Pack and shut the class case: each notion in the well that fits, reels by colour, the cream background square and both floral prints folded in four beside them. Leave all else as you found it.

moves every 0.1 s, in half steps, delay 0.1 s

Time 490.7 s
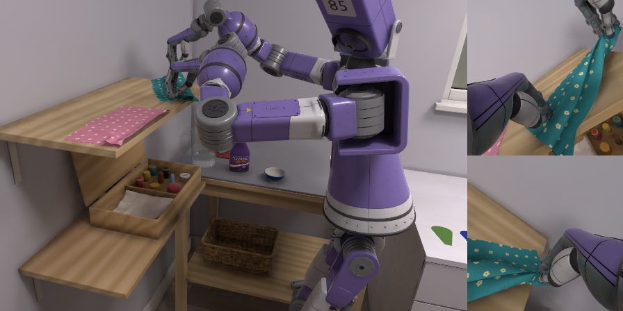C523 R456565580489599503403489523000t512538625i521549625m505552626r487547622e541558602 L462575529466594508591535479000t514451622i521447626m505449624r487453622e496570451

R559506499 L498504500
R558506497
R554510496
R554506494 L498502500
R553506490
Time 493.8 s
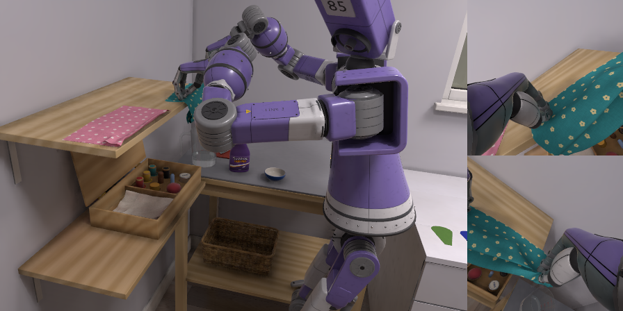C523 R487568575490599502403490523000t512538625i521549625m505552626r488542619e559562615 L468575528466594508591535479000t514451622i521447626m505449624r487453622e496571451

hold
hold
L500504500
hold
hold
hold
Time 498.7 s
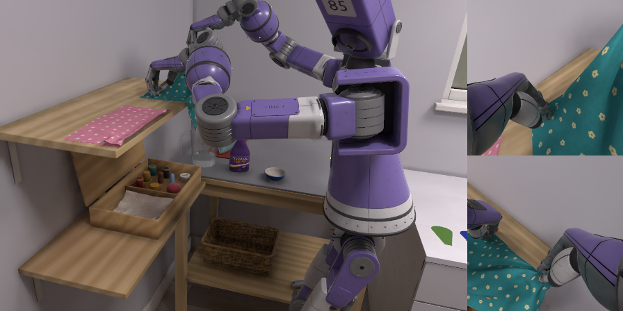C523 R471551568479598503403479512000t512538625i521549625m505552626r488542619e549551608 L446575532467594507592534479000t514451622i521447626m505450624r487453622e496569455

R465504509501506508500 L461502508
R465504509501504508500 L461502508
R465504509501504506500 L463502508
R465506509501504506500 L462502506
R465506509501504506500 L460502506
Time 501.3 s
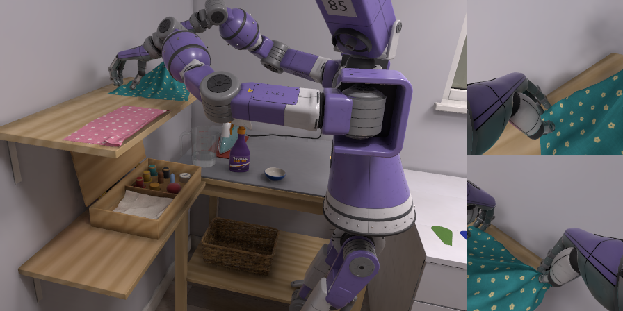C523 R447556577471595505406470517000t512538625i521549625m505552626r488542619e541555602 L424570536475597506595526481031t515475624i522428626m504431626r487428622e497559469

R493514509498492488500 L541492488495492477500
R493516507498494488500 L541502490497490478500r500499500
R493516507498494488500 L537512492497490480500
R493514505501494490500 L529518494498494486500
R493510505501496492500 L521518495499496490500
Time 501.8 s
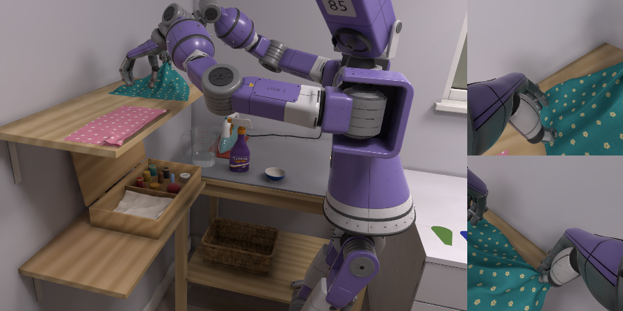C523 R446560578481598502402481510000t512538625i521549625m505552626r488542619e539554600 L436570533494600501599506488043t515482624i521425625m504425625r488424621e498556471

R494508503499498494500 L514516496499496492500
R498504502 L508508499
R500502502500500498500 L504504499
L502502500500500498500
hold
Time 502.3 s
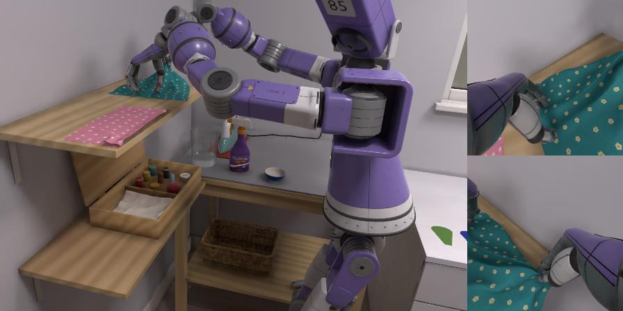C523 R445562579486599501401486508000t512538625i521549625m505552626r488542619e538554598 L440573532500600500600500491043t515482624i521425625m504425625r488424622e497558470

hold
L500502500
L500506500
L500512500
L500512500
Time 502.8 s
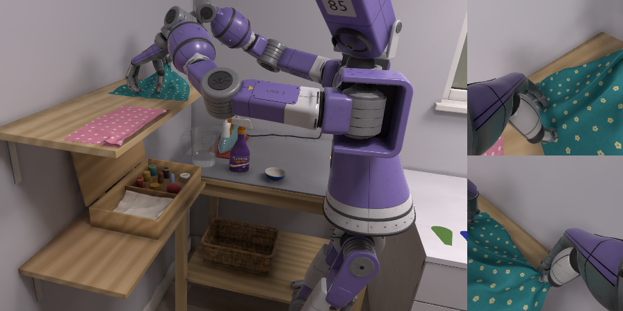C523 R445562579486599501401486508000t512538625i521549625m505552626r488542619e538553598 L440573532500600500600500491043t515482624i521425625m504425625r488424622e497558471

L500510500
L500506500
hold
hold
hold
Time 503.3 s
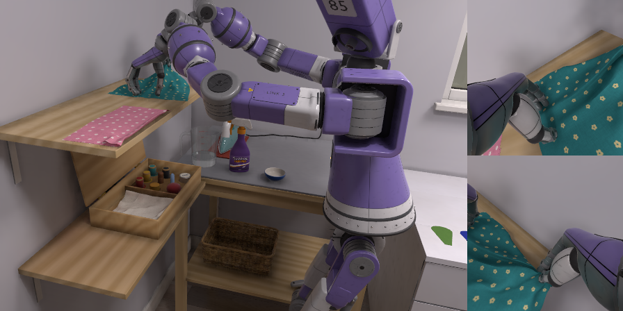C523 R445562579486599501401486508000t512538625i521549625m505552626r488542619e538553598 L440575532500600500600500491042t515482624i521425625m504425625r488424622e497559470

Lm500499501
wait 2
Lt500495500i500504500m500505500r500505500
hold
Lt500495500i500504500r500505500
Lt500495500i500504500m500505500r500505500
Lt500495500i500504500r500505500
Lt500495500i500504500m500505500r500505500
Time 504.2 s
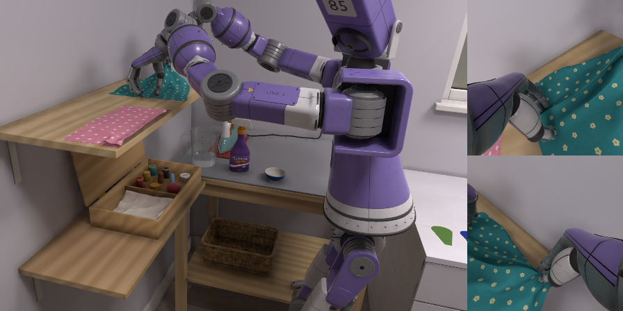C523 R445562579486599501401486508000t512538625i521549625m505552626r488542619e538553598 L440575532500600500600500491034t515478625i521429625m504430625r488430622e497559470

Lt500495500i500504500m500505500r500505500
Lt500494499i500504500m500505500r500505500
Lt500493499i500504500m500505500r500505500
Li500504500m500505500r500505500
Lt500496500i500504500m500505500r500505500
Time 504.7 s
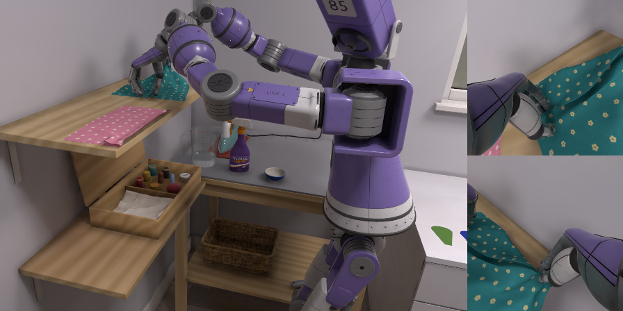C523 R445562579486599501401486508000t512538625i521549625m505552626r488542619e538553598 L440575532500600500600500491021t515473624i521434625m504437625r488438622e497559470

Lt500497500i500504500m500505500r500505500
Lt500497500i500504500m500505500r500505500
Lt500496500i500504500m500505500r500505500
Lt500496500i500504500m500505500r500505500
Lt500495500i500504500m500505500r500505500
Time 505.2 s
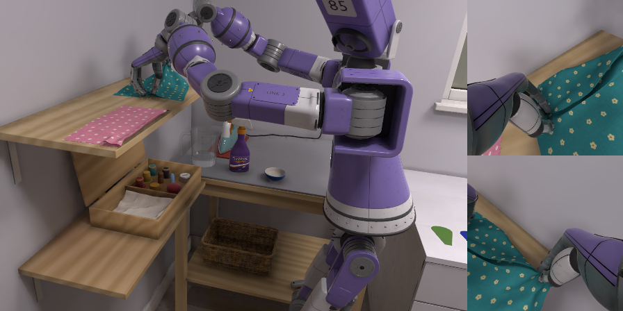C523 R445562579486599501401486508000t512538625i521549625m505552626r488542619e538553598 L440575532500600500600500491010t515468624i521441625m504445625r488445622e497559470

Lt500495500i500504500m500505500r500505500
Lt500494500i500504500m500505500r500505500
Lt500493500i500505500m500504500
Lt500492499i500505500
Lt500490499i500506499
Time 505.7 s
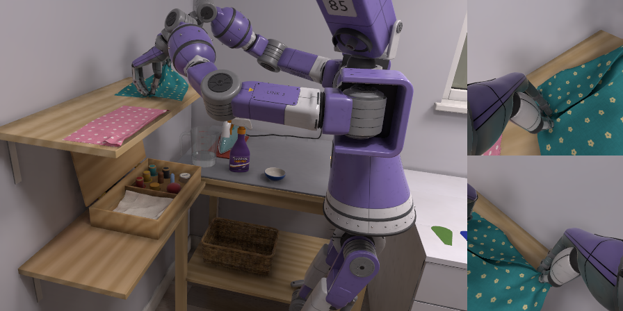C523 R445562579486599501401486508000t512538625i521549625m505552626r488542619e538553598 L440575532500600500600500491001t515465626i521446626m504451626r487453622e497559470

Lt500492499i500506499
Lt501486496i499506498m500504498
Lt502472489i498513495m501508496
Lt504460480i498521490m501512493
Lt505458478i498523489m501512493
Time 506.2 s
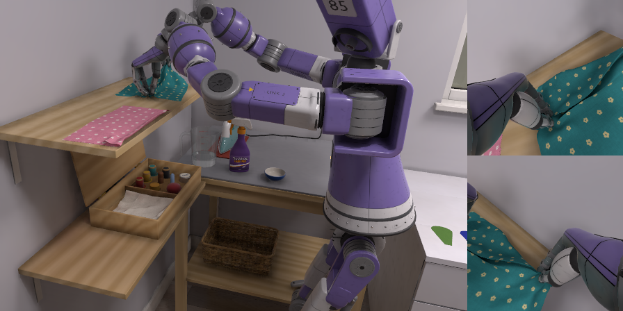C523 R445562579486599501401486508000t512538625i521549625m505552626r488542619e538553598 L440574532500600500600500491000t515463626i520449626m504452626r487453622e497559470

Lt505459478
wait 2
Li497522489
L498504500
R498498502 L498498500500500502500
R498494502500502500500 L498488498
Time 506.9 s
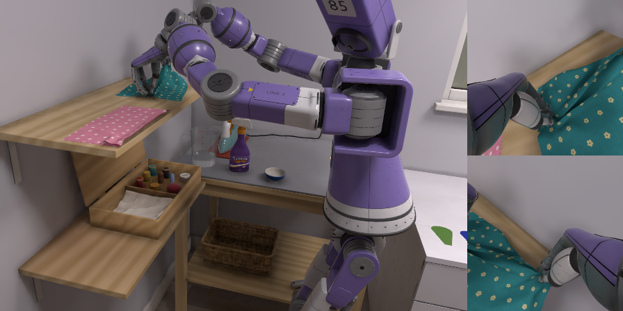C523 R445562579486599501401486508000t512538625i521549625m505552626r488542619e538553598 L440574532500600500600500491000t516462626i522449626m506452626r487453622e497559470

R498492500 L495476497499502504500
R496490499500504500500 L493466495499504506500
R493490497500506500500 L491462495501504508500
R491492495500506500500 L487462492501504510500
R489492494500506500500 L482464488502506512500
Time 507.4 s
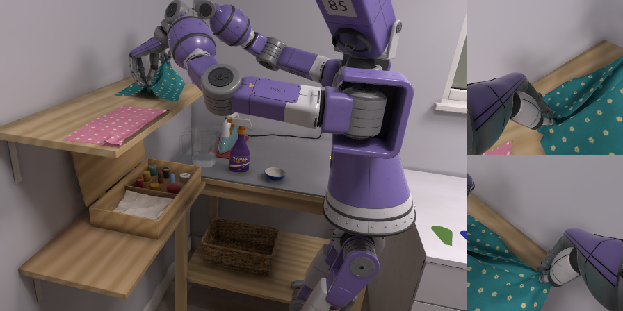C523 R444559579486599502402486512000t512538625i521549625m505552626r488542619e537552597 L438567531495600501599505488000t516462626i522449626m506452626r487453622e497556470

R491494493500506500500 L482468487501506510500
R493496493 L484476486501504508500
R493498495500504500500 L486484490501504508500
R494500499 L489490494
R496500499 L493496497
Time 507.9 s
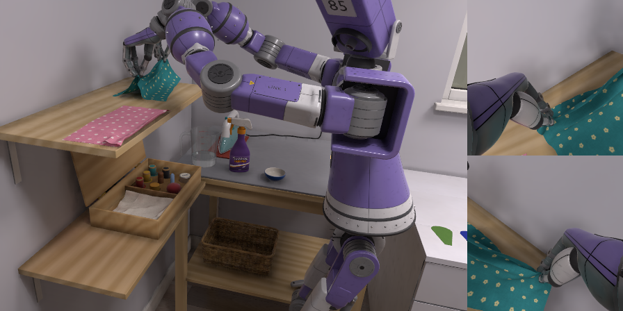C523 R442558578486599502402486516000t512538625i521549625m505552626r488542619e534550594 L433560528487599502598514484000t516462626i522449626m506452626r487453622e497553467

L498498500500500502500
L500500500
hold
hold
hold
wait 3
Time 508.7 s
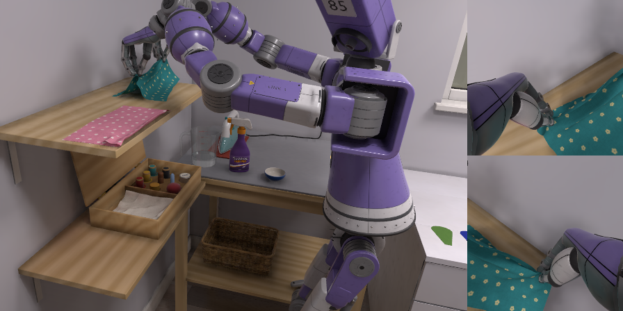C523 R441558578486599502402486516000t512538625i521549625m505552626r488542619e534550593 L433559528486599502598514484000t516462626i522449626m506452626r487453622e497553466

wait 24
R498494498 L496494499
R495486497500502502500 L493486497500502500500
R491478495 L489474494500502502500
R487472494503504504500 L483468492501502504500
R483464492503504506500 L476462491501504504500
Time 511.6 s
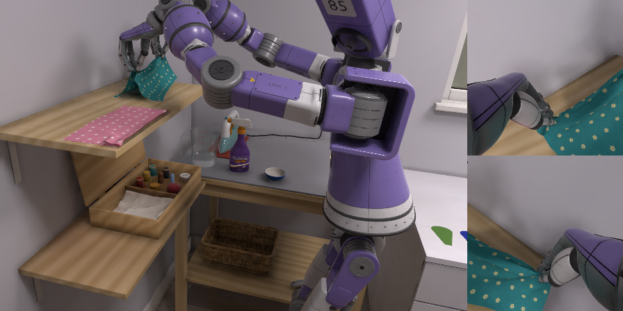C523 R440554577485599502403485517000t512538625i521549625m505552626r488542619e533548592 L431555527485599502597515483000t516462626i522449626m506452626r487453622e497551467

R476462491501504506500 L470460490501504506500
R473464492501504506500 L466460491501504508500
R469468493503504508500 L461464494501504508500
R467472495503504510500 L457466496503504508500
R465472495501504510500 L457470496503504510500
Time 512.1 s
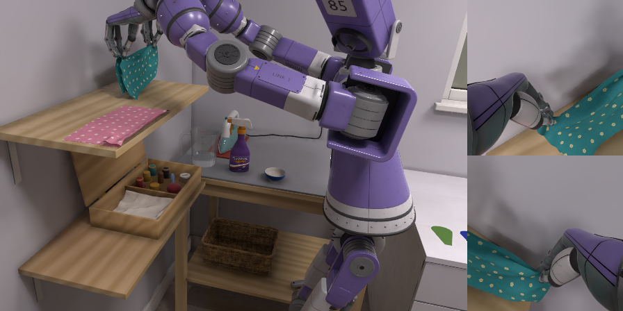C523 R433545575480598505404479520000t512538625i521549625m505552626r488542619e529541584 L422546525480598504596520480000t516462626i522449626m506452626r487453622e499542470

R467480497501504508500 L463476495501504510500
R473486498503502508500 L469484498501502508500
R480492501 L476490502501502506500
R486494502501502504500 L484494502501500504500
L492496501501500504500
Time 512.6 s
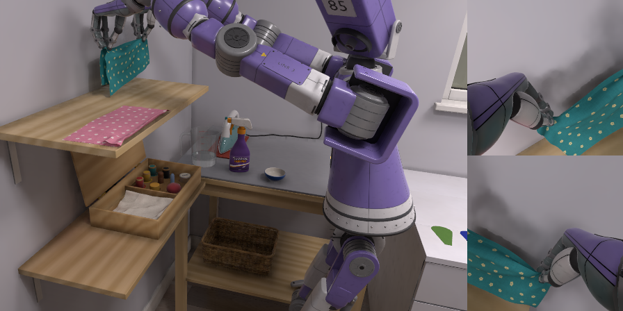C523 R425541575474596507406474522000t512538625i521549625m505552626r488542619e526537575 L413541525475597506594526477000t516462626i522449626m506452626r487453622e504534477

R498498500
hold
hold
hold
hold
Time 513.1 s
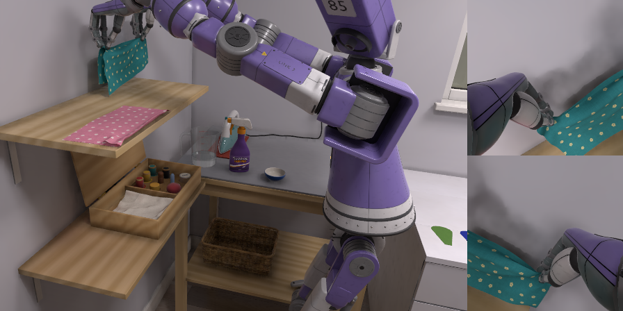C523 R425540575473596507406473523000t512538625i521549625m505552626r488542619e526536573 L413540525473596506594527478000t516462626i522449626m506452626r487453622e504533478

hold
hold
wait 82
R502508500500500502500 L502508500
R504520497501500504500 L504518499501500504500
R508532499501498506500 L507532495501500506500e467554440
